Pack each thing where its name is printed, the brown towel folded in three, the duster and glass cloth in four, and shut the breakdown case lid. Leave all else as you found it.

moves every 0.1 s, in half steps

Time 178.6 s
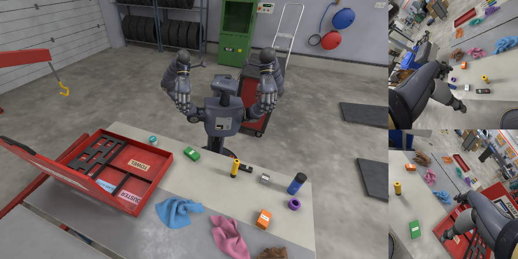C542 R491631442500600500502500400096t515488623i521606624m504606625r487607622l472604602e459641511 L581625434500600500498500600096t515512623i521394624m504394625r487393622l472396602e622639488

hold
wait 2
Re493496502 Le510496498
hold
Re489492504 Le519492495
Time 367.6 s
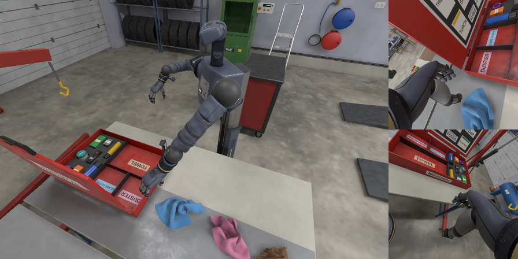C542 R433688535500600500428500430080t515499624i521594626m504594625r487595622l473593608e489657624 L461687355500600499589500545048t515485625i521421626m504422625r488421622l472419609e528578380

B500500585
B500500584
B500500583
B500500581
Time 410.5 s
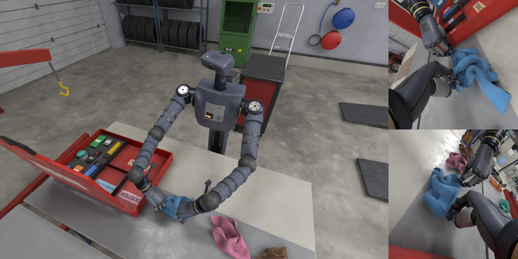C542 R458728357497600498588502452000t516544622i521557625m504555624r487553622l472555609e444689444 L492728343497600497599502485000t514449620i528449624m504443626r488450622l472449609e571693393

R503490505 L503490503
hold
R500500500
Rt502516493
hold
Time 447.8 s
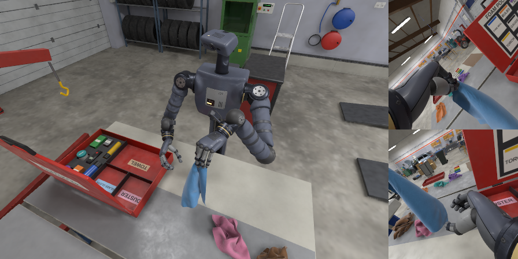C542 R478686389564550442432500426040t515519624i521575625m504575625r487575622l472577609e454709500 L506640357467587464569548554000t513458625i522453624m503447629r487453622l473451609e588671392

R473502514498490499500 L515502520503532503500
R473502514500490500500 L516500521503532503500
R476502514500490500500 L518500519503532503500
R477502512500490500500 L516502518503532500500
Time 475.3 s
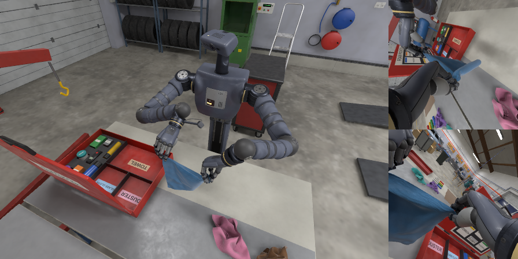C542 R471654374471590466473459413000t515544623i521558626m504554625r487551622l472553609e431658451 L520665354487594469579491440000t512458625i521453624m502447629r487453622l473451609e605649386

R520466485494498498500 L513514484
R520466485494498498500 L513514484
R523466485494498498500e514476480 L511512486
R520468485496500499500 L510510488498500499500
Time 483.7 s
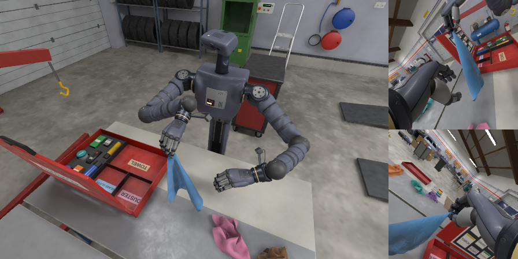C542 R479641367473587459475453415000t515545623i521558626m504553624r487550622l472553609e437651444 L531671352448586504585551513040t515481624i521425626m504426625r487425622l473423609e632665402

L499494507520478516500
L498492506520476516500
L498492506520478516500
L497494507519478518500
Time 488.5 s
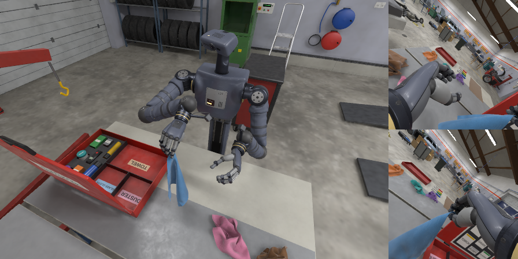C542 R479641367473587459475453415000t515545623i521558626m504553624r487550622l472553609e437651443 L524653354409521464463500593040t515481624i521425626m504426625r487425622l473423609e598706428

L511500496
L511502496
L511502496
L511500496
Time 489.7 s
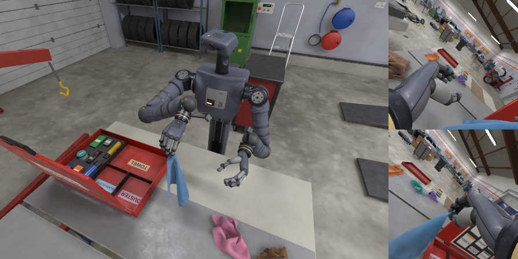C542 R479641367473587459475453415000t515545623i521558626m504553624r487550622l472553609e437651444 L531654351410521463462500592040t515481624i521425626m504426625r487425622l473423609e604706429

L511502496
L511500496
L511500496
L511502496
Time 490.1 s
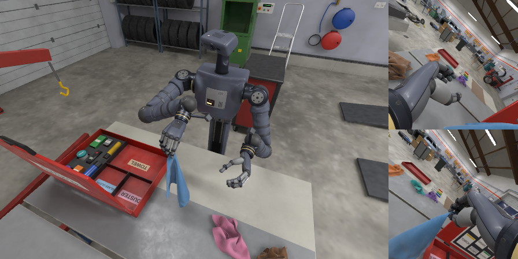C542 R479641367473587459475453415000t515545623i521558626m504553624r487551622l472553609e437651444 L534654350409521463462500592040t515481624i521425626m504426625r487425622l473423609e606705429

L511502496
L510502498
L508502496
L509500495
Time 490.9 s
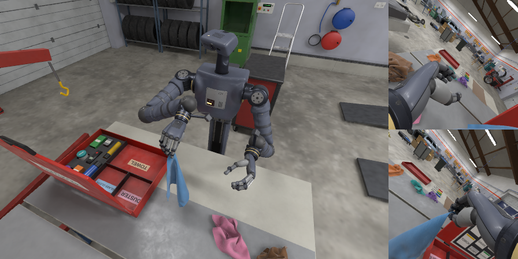C542 R479641367473587459475453415000t515545623i521558626m504553624r487550622l472553609e437651444 L538655348410521463462500592040t515481624i521425626m504426625r487425622l473423609e610705430

L511500496
L511502496
L511502496
L511500496e516494500
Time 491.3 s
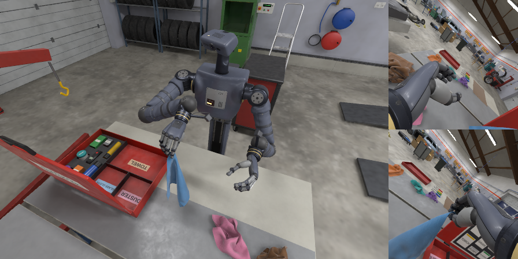C542 R479641367473587459475453415000t515545623i521558626m504553624r487550622l472553609e437651444 L540656347410521463462500592040t515481624i521425626m504426625r487425622l473423609e612704430

L510500498
L508502496
L507502498
L504500498
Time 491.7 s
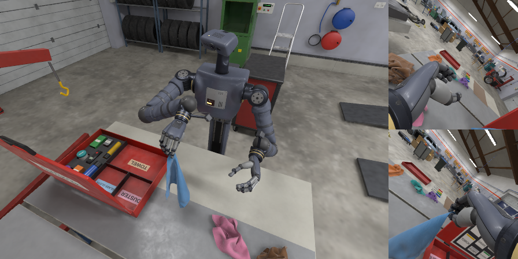C542 R479641367473587459475453415000t515545623i521558626m504553624r487550622l472553609e437651444 L542656346410521463462500592040t515481624i521425626m504426625r487425622l473423609e615704430

hold
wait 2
R500498500500498500500 L499500502
R499498502500496500500 L497502503
R497500503500494500500 L495506503498502499500
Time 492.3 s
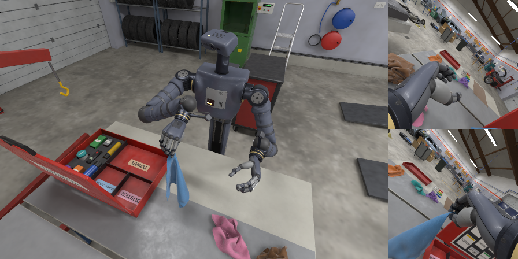C542 R479641367474587459476453415000t515545623i521558626m504553624r487550622l472553609e437651444 L542656346410521463462500592040t515481624i521425626m504426625r487425622l473423609e614704430

R499500504500490500500 L492508504500504497500
R498500506500484500500 L490512502501506498500
R496500505500480500500 L489514504501506498500m500499500
R495500506500478500500 L485518506500506497500
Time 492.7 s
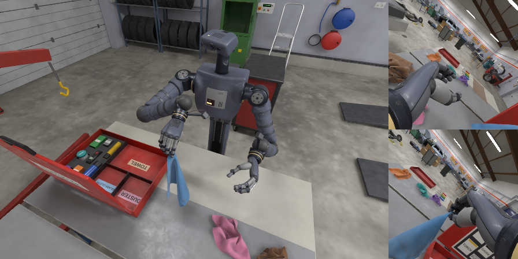C542 R478641368478587456485453413000t515545623i521558626m504553624r487550622l472553609e433652447 L540659347408522466465500594040t515481624i521425626m504426625r487425622l473423609e615704431

R495500509500474500500 L481520508500508497500
R492500509498470499500 L478524508500510497500
R492500509500470497500 L477526510501510496500t500501500r500499500l500499500
R492502509501470498500 L476528511501512496500
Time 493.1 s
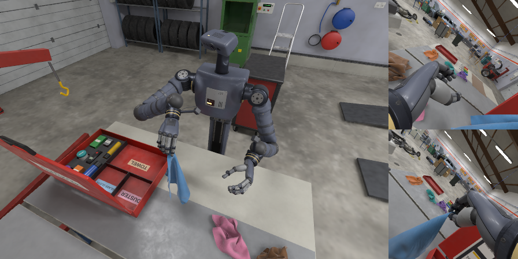C542 R477641370488587453504453412000t515545623i521558626m504554624r487550622l472553609e427655454 L536664349407524472472501596040t515481624i521425626m504425625r487425622l473423609e616704432

R494500508500468500500 L477530510501512496500
R494500508500468500500 L474532510501512496500
R494500508500468500500 L474532510501514496500i500499500
R494500508500468500500 L474532510501514496500
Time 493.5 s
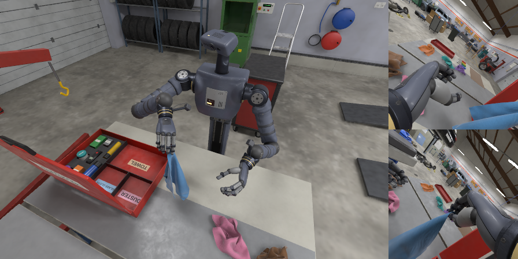C542 R477641372499587452525453415000t515545623i521557626m504554624r487551622l472553609e422656460 L530671352406528482481501598041t515481624i521425626m504425625r487424622l473422609e618703433

R492500507500468500500 L474530510501512496500
R492500507501468498500 L473532511501512496500
R492500509500470497500 L471530510500512497500t500501500m500499500
R494500508498470499500 L472532509501512496500
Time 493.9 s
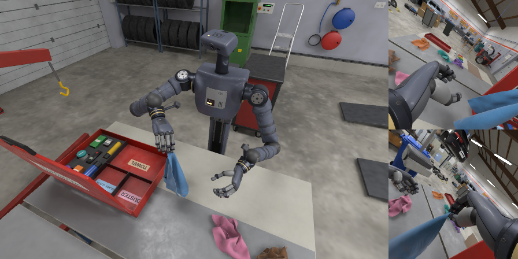C542 R476642373511587453544453423000t515545622i521557626m504554624r487550622l472553609e419657465 L524678354405531491491501600042t515481624i521425626m504425625r487424622l473422609e618703432

R492500507500470500500 L474530510501514496500
R494502508500468500500 L475532508499514494500
R495502506500468500500 L474532510499512494500r500499500l500499500e507492488
R493500505500468500500 L474530510501512496500
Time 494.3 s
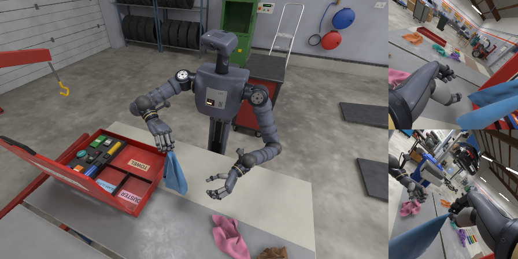C542 R474642375522587456561453436000t515545622i521557626m504554624r487550622l472553609e418657467 L518685357406534500501501600042t515482624i521425626m504424625r487424622l473422609e620701430

R495498506500468500500 L477526510501510496500
R495500506500470500500 L480524509500510497500
R495500506500472500500 L481522508501510498500
R495500506500476500500 L485518506501508498500
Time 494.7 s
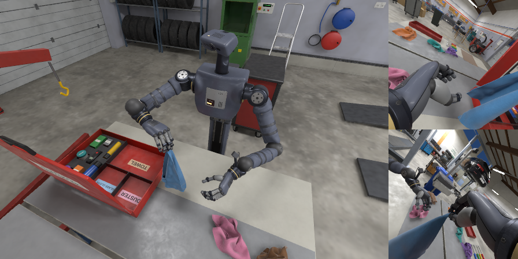C542 R474642376531587462574453452000t515545622i521557626m504554624r487550622l472553609e420658464 L513691359407536508509501600042t515482624i521425626m504424625r487423622l472422609e620700428

R496500505500480500500 L486516504500506497500i500499500
R497500503500484500500 L489512504500504497500
R497500503500488500500 L492508504501504498500
R499500502502492501500 L495506503
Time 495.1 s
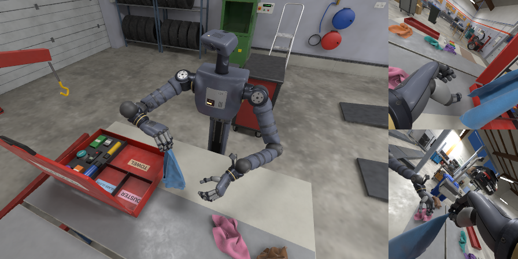C542 R473642377536587466579452461000t515545622i521557626m504554624r487550622l472553609e421657462 L511694360408538512512500599043t515482624i521424626m504424625r487423622l472422609e619700426

R500500500502494501500 L497504500
R500500500
hold
hold
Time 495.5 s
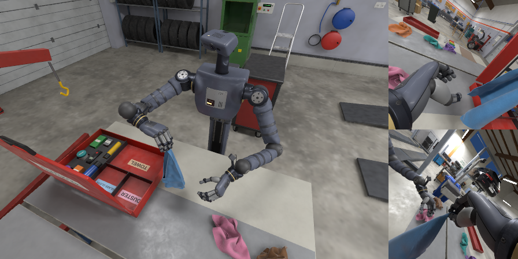C542 R473642377537587468580453463000t514545622i521557626m504554624r487550622l472553609e422657461 L510694360408538512513500599043t515482624i521424626m504424625r487423622l472422609e619700426

hold
hold
hold
hold
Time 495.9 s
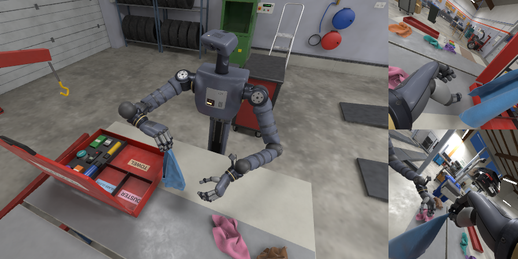C542 R473642377537587468580453463000t514545622i521557626m504554624r487550622l472553609e422657461 L510694360408538512513500599043t515482624i521424626m504424625r487423622l472422609e619700426

hold
hold
L496500502500502500500
L491502505t500499500i500501500r500501500l500501500
L484504507500504500500m500501500
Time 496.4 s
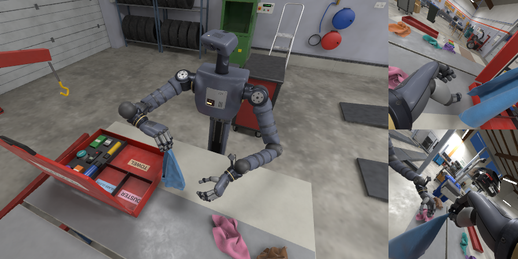C542 R473642377537587468580453463000t514545622i521557626m504554624r487550622l472553609e422657461 L509694361408538513514500599042t515482624i521424626m504424625r487424622l472422609e618700426

L474506510500506500500m501500500r500502500l500502500
L467506512500506500500t500495500i500503500m500501500
L463508514500506500500t500498500m500503500r500502500l500502500
L462508515500508500500t500496500m500501500
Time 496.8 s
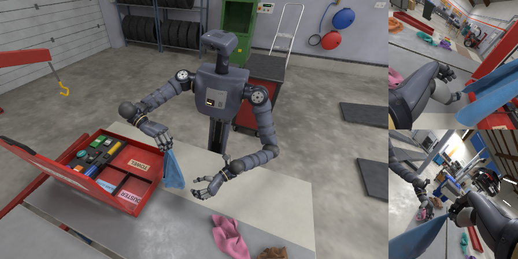C542 R473642377537587468580453463000t514545622i521557626m504554624r487550622l472553609e422657461 L501696364409538517519500598037t515479624i521427626m504426625r487426622l472424609e614701425

L464508512500506500500t500499500i500501500m500502500r500502500
L468510510500504500500t500501500l500501500
L472508509t500501500
L477508507500502500500
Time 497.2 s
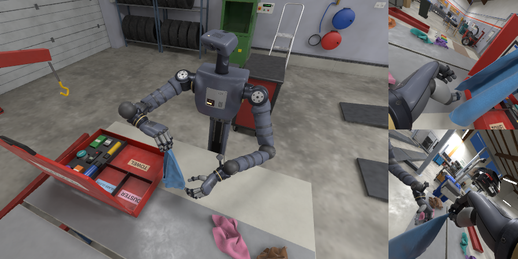C542 R473642377537587468580453463000t514545622i521557626m504554624r487550622l472553609e422657461 L495698366409537520522500598036t515479624i521428626m504427625r487427622l472425609e608702424

L479508506i500501500
L479508506m500501500
L481508505
L482508503
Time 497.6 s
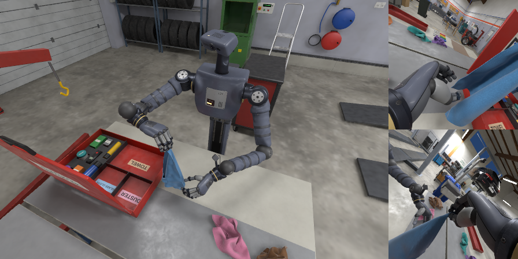C542 R473642377537587468580453463000t514545622i521557626m504554624r487550622l472553609e422657461 L490700367410537521522500597035t515479624i521428626m504428625r487427622l472425609e604703424

L481508505t500499500i500501500l500501500
L483506505
L486506504
L490504502
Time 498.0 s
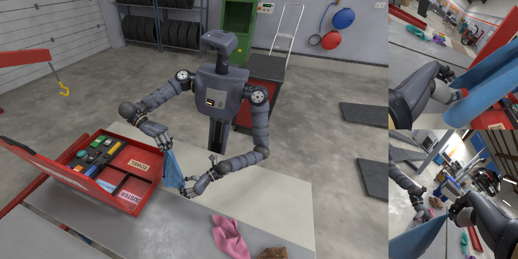C542 R473642377537587468580453463000t514545622i521557626m504554624r487550622l472553609e422657461 L487701368410537521522500598034t515478624i521429626m504428625r487427622l472426609e601704425

L494502501i500499500
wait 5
Lt500499500i500501500r500502500l500502500
Lt500493499i500504499m500501500
Lt500499500i500501500m501500500r500502500
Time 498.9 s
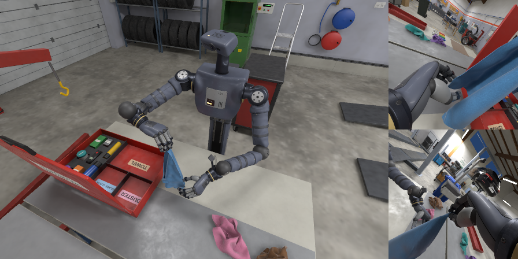C542 R473642377537587468580453463000t514545622i521557626m504554624r487550622l472553609e422657461 L486701368410537521522500598032t515476624i521430625m504429625r487429622l472427609e600705425

Lt500493499i500504500m500502500
Lt500498500m500504500r500504500l500504500
Lm500504500
Lm500499500
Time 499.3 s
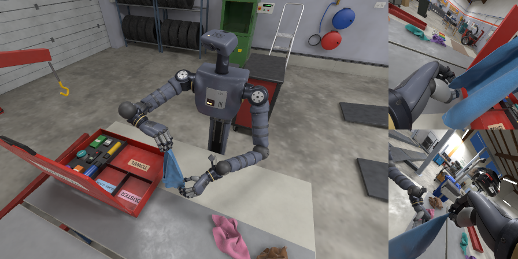C542 R473642377537587468580453463000t514545622i521557626m504554624r487550622l472553609e422657461 L486701368410537521522500598024t515472624i521433625m504432625r487432622l472431609e600705425

Lt500494499i500504499m500501500
Lt500497500i500504500m500505500r500504500l500504500
Lm500505500
Lt500500501m500505500
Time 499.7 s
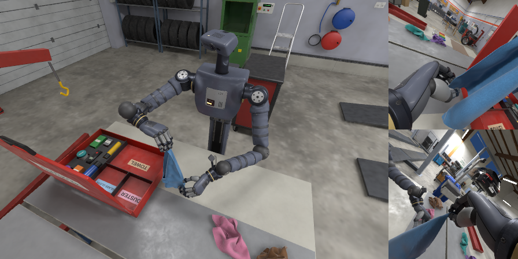C542 R473642377537587468580453463000t514545622i521557626m504554624r487550622l472553609e422657461 L486701368410537521522500598018t515469624i521437625m504435625r487435622l472434609e600705425

Lt500498500i500501500m500500499
Lt500501500m500501500
Lt500497499i500502499m500501500
Lt500501500i500501500m500499500r500501500l500502500
Lm500499500r500504500l500503500
Lt500494499i500503500m500501500
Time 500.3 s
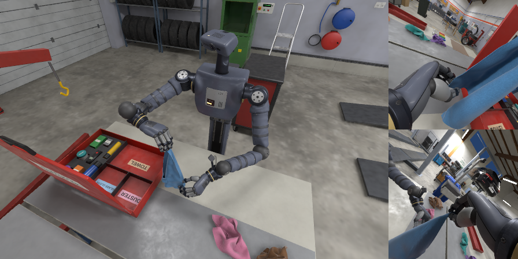C542 R473642377537587468580453463000t514545622i521557626m504554624r487550622l472553609e422657461 L486701368410537521522500598015t515468624i521439625m504436625r487438622l472437609e600705425

Lt501487496i500506498m500504499r500502500
Lt502483494i500508497m500505498
Lt500503502i500499501m500503501
Lt500505502i500499501m500498501r500503500l501503500
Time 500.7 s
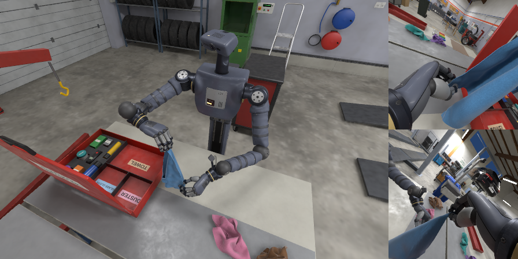C542 R473642377537587468580453463000t514545622i521557626m504554624r487550622l472553609e422657461 L486701368410537521522500598001t516458621i521443624m504441623r487441622l472438609e600705425

Lt500497499i499504499m500501500r500504500l501504500
Lt501487495i499509497m500504498r500505500l500505500
Lt499505502i500498501m500500501r500501500l500501500
Lt500503502i500498501m500498501r500501500l500501500
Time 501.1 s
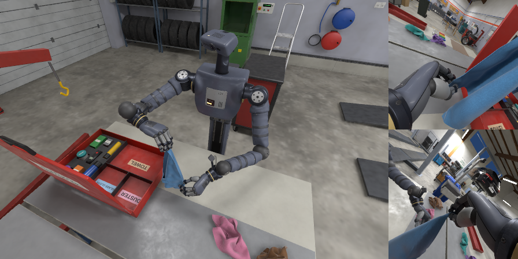C542 R473642377537587468580453463000t514545622i521557626m504554624r487550622l472553609e422657461 L486701368410537521522500598001t515459622i520444624m504442624r487445622l472443609e600705425

Lt501496499i500503499m500500501l500501500
Lt502486494i500508497m500504498r500502500l500502500
Lt501486494i500508497
Lt501489496m500503499
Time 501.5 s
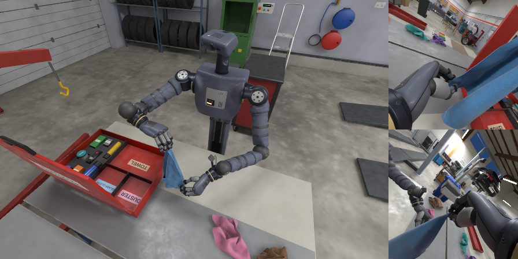C542 R473642377537587468580453463000t514545622i521557626m504554624r487550622l472553609e422657461 L486701368410537521522500598000t516456621i521444624m504444623r487446622l472444609e600705425

Lt501495499i500505499m500500501
Lt500499500i500503499m500499501
Lt500501501r500501500l500501500
Lt500502501i499502500
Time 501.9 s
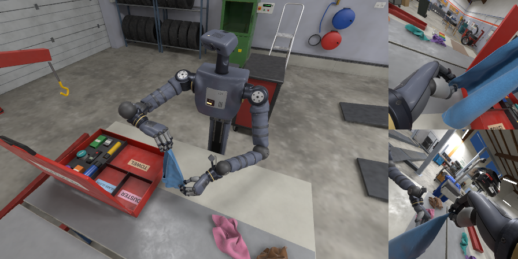C542 R473642377537587468580453463000t514545622i521557626m504554624r487550622l472553609e422657461 L486701368410537521522500598000t515457622i521444625m504443624r487447622l472445609e600705425

Lt500503501
Li500501500m500499501l500501500
Lt501496499i500504499m500501500r500501500
R500500500 L503498500498500499500t502489496i500506497m500503499
R497502500499500502500 L507494498497500495500t502485494i499508496m500504498
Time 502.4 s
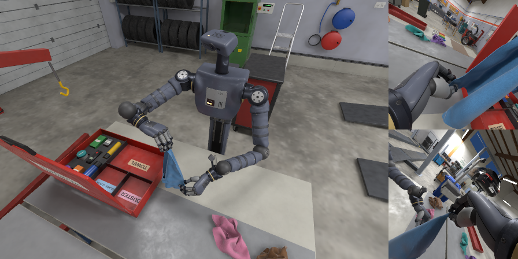C542 R473642377536587468580453463000t514545622i521557626m504554624r487550622l472553609e422657461 L487701368410538520522500598000t515458623i521445625m504445624r487448622l472446609e600705425

R497504500 L511490496493500492500i499508497l500501500
R497504500499498502500 L515488494492500488500
R496506502497498503500 L518484494491502485500i500509497
R494508501497498503500 L520480491488502483500
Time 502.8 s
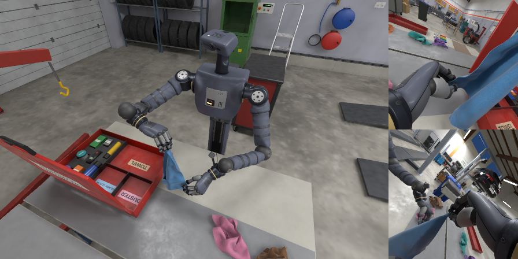C542 R472643377535588467582454465000t514545622i521557626m504554624r487550622l472553609e422657462 L490698366414548518523504597000t515456622i521445625m504445624r487448622l472447609e602703423

R493508499497498503500 L522480492487502482500
R493508499497498503500 L523480490487502482500
R494508501496498505500 L523480490487502482500
R494508501496498505500 L525480492487500482500
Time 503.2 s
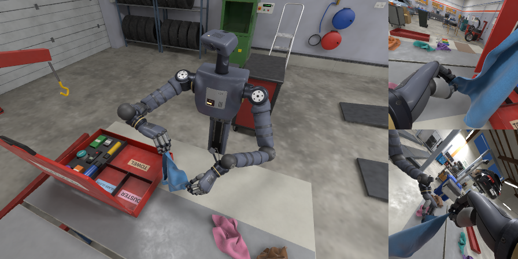C542 R470645377533588465583456467000t514545622i521557626m504554624r487550622l472553609e421658462 L496695364422561513525511596000t515456622i521445625m504445624r487448622l472447609e605699418

R494508501497498503500 L525478492485500480500
R493508499497498503500 L523480490485502480500
R493508499496498505500 L522480492487502482500
R493510499 L522480492488502480500
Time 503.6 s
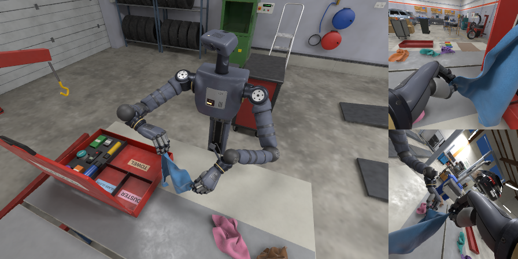C542 R469647377531588464585457469000t514545622i521557626m504554624r487550622l472553609e421658463 L501691362431572507527517595000t515456622i521445625m504445624r487448622l472447609e608695413

R494510501497498503500 L522478492487502482500
R493510502496498505500 L519476492487502482500
R493512502496498505500 L519474492485502480500
R494514501499498504500 L518470494485500480500
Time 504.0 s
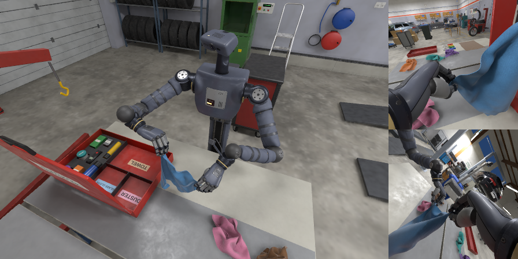C542 R467650377529588462587459472000t514545622i521557626m504554624r487550622l472553609e421659464 L506686360443582499532523592000t515456622i521445625m504445624r487448622l472447609e609689408

R494514501499498504500 L517470495488500480500
R494516501496498505500 L514468496488502480500
R496518502497498503500 L514466496487502482500
R496518502497498503500 L514466496485502480500
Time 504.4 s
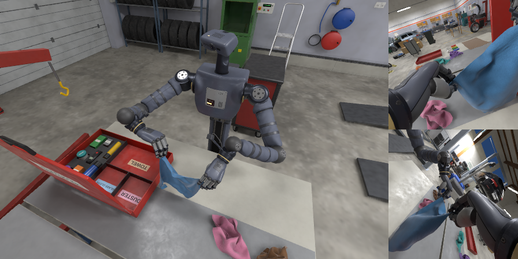C542 R466653377527588461588461474000t514545622i521557626m504554624r487550622l472553609e421661465 L510679358456589490536527589000t515456622i521445625m504445624r487448622l472447609e609684403

R495516503496498505500 L514466496485502480500
R493516502496498505500 L514466496487500482500
R494518501497498503500 L514466496487500482500
R496518499497498503500 L511466496488502480500
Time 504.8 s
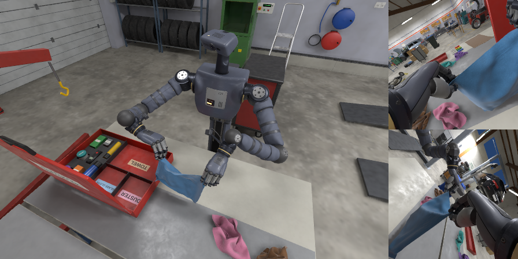C542 R465657378525588460590463476000t514545622i521557626m504554624r487550622l472553609e420663466 L513672357469593481541531586000t515456622i521445625m504445624r487448622l472447609e607677398

R494518501497498503500 L512466494488502480500
R496516502497498503500 L512468494487502482500
R496516502497498503500 L513472497488500483500
R496512502497498503500 L510474498489500486500
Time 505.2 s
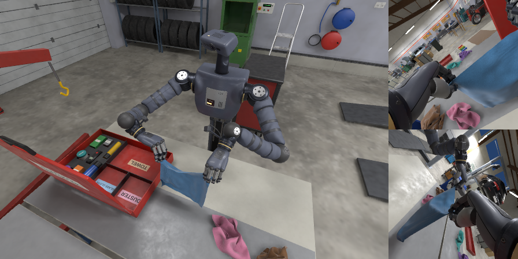C542 R464661378524588458591465478000t514545622i521557626m504554624r487550622l472553609e420664468 L516665356482594473546533582000t515456622i521445625m504445624r487448622l472447609e606671394

R497510500497498503500 L507480498492502488500e500476487
R497506500 L506486499493502492500
R499504502 L504490498497500495500
R500502500 L503496500
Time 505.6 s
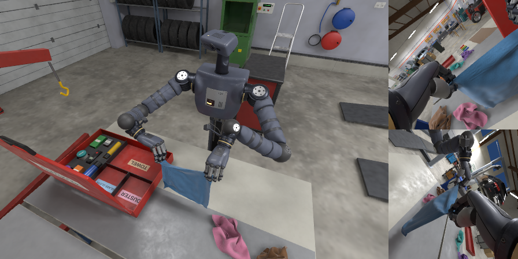C542 R463662378523588458592466479000t514545622i521557626m504554624r487550622l472553609e420665468 L518662355487594469549534581000t515456622i521445625m504445624r487448622l472447609e605667392

hold
hold
hold
hold
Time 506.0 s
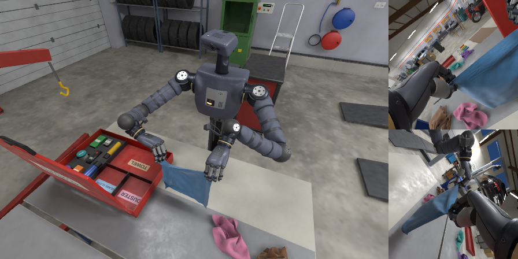C542 R463662378523588458591466479000t514545622i521557626m504554624r487550622l472553609e420665468 L518662355487594469549533581000t515456622i521445625m504445624r487448622l472447609e605667392

hold
hold
hold
hold
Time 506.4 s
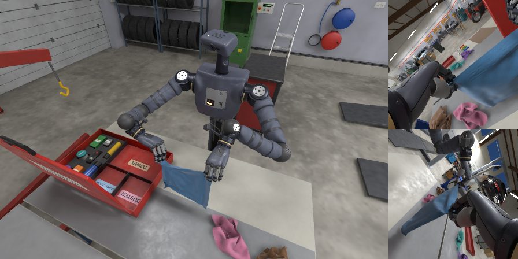C542 R463662378523588458591466479000t514545622i521557626m504554624r487550622l472553609e420665468 L518662355487594469549533581000t515456622i521445625m504445624r487448622l472447609e605667392

hold
hold
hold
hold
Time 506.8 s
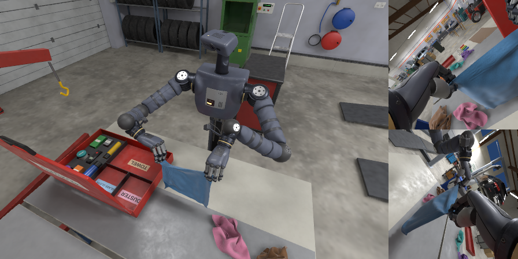C542 R463662378523588458591466479000t514545622i521557626m504554624r487550622l472553609e420665468 L518662355487594469549533581000t515456622i521445625m504445624r487448622l472447609e605667392

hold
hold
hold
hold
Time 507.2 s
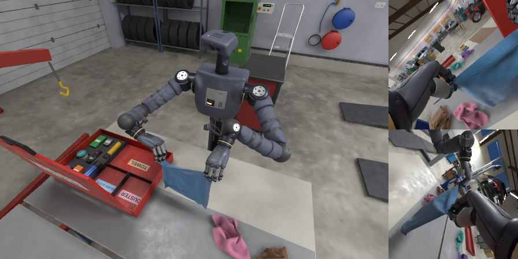C542 R463662378523588458591466479000t514545622i521557626m504554624r487550622l472553609e420665468 L518662355487594469549533581000t515456622i521445625m504445624r487448622l472447609e605667392

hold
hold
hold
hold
R500506500 L500504500
